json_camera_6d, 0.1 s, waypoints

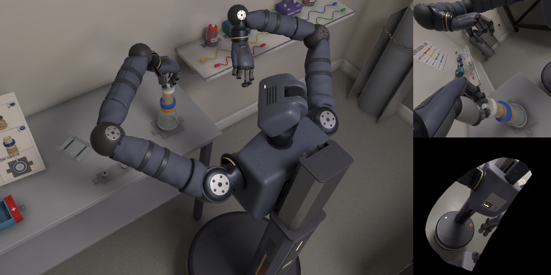R 134 -218 1461, -8 62 78, 26 77 -58, 44, tips 15 18 125, 23 76 125, 6 76 125, -10 40 66, -21 39 60. L -136 -192 1443, -12 51 85, -81 44 -38, 10, tips 16 -31 125, 21 -55 126, 4 -56 128, -12 -48 122, -27 -50 109. Base. Camera 2063, 8 -62 -78
{"right": {"position": [0.134, -0.218, 1.461], "rotation": [0.961, -0.160, 0.223, 0.263, 0.771, -0.579], "gripper": 0.044, "thumb": [0.015, 0.018, 0.125], "index": [0.023, 0.076, 0.125], "middle": [0.006, 0.076, 0.125], "ring": [-0.010, 0.040, 0.066], "little": [-0.021, 0.039, 0.060]}, "left": {"position": [-0.136, -0.192, 1.443], "rotation": [0.571, 0.738, -0.359, -0.812, 0.443, -0.381], "gripper": 0.010, "thumb": [0.016, -0.031, 0.125], "index": [0.021, -0.055, 0.126], "middle": [0.004, -0.056, 0.128], "ring": [-0.012, -0.048, 0.122], "little": [-0.027, -0.050, 0.109]}, "base": [0.000, 0.000, 0.000]}

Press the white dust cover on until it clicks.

{"right": {"position": [0.133, -0.218, 1.461], "rotation": [0.961, -0.160, 0.223, 0.263, 0.771, -0.579], "gripper": 0.044, "thumb": [0.015, 0.018, 0.124], "index": [0.023, 0.076, 0.125], "middle": [0.007, 0.076, 0.125], "ring": [-0.010, 0.040, 0.066], "little": [-0.021, 0.039, 0.059]}, "left": {"position": [-0.135, -0.194, 1.440], "rotation": [0.571, 0.738, -0.360, -0.812, 0.441, -0.382], "gripper": 0.017, "thumb": [0.016, -0.027, 0.124], "index": [0.021, -0.062, 0.125], "middle": [0.004, -0.064, 0.127], "ring": [-0.012, -0.054, 0.121], "little": [-0.027, -0.057, 0.109]}, "base": [0.000, 0.000, 0.000]}
